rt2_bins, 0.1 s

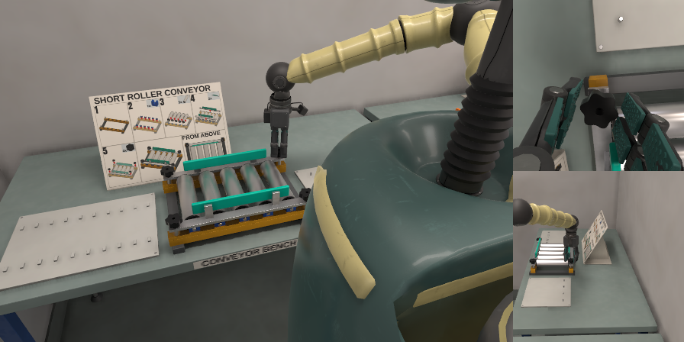R 730 -70 101, 0 0 -100, -92 39 0, 48. Base. Camera -157 282 659, 79 -24 -56, -31 -95 -2

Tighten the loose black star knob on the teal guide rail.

0 128 128 128 127 128 169 146 128 128 128
